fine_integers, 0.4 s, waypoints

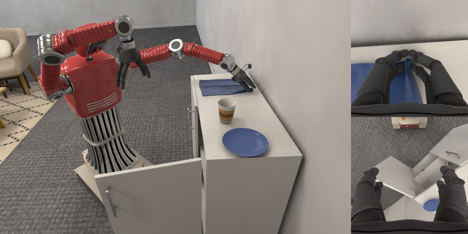R 544 -7 1069, 0 0 -100, 0 100 0, 126, tips 18 -74 147, 18 74 147, -18 74 147, -18 -74 147. L 771 682 827, 52 43 -74, 64 -77 0, 0, tips 18 5 147, 18 -9 148, -18 -16 147, -18 7 148. Camera 1391 -543 1494, -62 57 -55, 70 71 -6
54354,-723,106888,0,-31401,-2,12610,1842,-7382,14668,1842,7363,14674,-1842,7363,14674,-1842,-7363,14674,77143,68184,82748,-25624,-9163,-9865,0,1846,507,14732,1842,-862,14755,-1842,-1555,14695,-1842,727,14759

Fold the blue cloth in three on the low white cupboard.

54418,-700,106858,0,-31407,0,12610,1842,-7381,14669,1842,7362,14675,-1842,7362,14675,-1842,-7362,14675,75910,69439,86158,-26294,-10240,-10203,0,1845,10,14697,1842,47,14717,-1842,-700,14696,-1842,27,14659
